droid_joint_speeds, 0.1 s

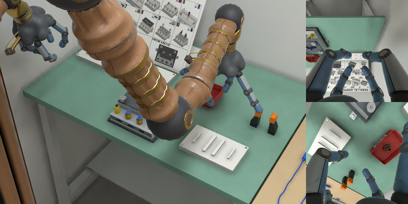R joints 27 21 -44 86 15 -101 15, 659 -186 122, -1 1 -100, 100 5 -1, 66, tips 0 -48 179, 146 0 157, 0 38 179, -144 0 159. L joints 9 -37 3 144 3 -79 -48, 380 303 221, 46 7 -88, -72 61 -33, 50, tips 0 35 179, 35 0 179, 0 -35 179, -34 0 179. Torso joints 644. Base. Camera -348 -800 1102, 56 50 -66, 67 -74 0

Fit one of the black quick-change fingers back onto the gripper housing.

[0.17, 0.28, -0.09, -0.33, 0.23, 0.12, -0.31, 0.73, 0.000, 0.000, 0.000, 0.000, 0.000, 0.000, 0.000, 0.000, 0.000, 0.000, 0.000, 0.000, 0.00, 0.00, 0.00, 0.00, 0.00, 0.00, 0.00, 0.75, 0.000, 0.000, 0.000, 0.000, 0.000, 0.000, 0.000, 0.000, 0.000, 0.000, 0.000, 0.000, 0.000, 0.000, 0.000, 0.00]
